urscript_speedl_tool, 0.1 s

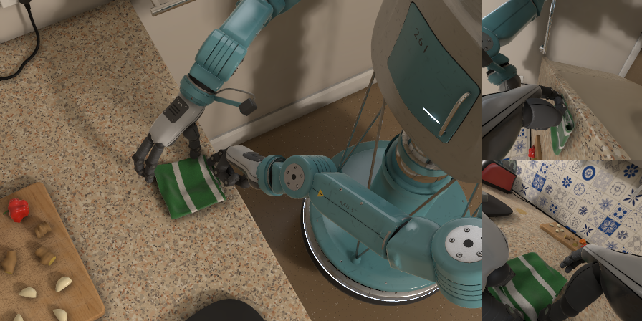R -74 1169 565, -4 96 -28, -82 -19 -55, 82, tips 15 -2 124, 21 95 126, 4 95 126. L 17 1176 516, -48 84 -25, 47 0 -88, 0, tips 32 -78 95, 29 -110 121, 5 -40 64. Camera 2094, 4 90 44, 100 -4 0

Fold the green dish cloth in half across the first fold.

speedl(in_tool([0.000, 0.000, 0.000, 0.00, 0.00, 0.00]), a=5) # right
rq_move(37) # right
set_thumb([0.000, 0.000, 0.000]) # right
set_index([0.000, 0.000, 0.000]) # right
set_middle([0.000, 0.000, 0.000]) # right
speedl(in_tool([-0.002, -0.015, -0.001, 0.00, 0.00, 0.00]), a=5) # left
rq_move(255) # left
set_thumb([0.000, 0.000, 0.000]) # left
set_index([0.000, 0.000, 0.000]) # left
set_middle([0.000, 0.000, 0.000]) # left
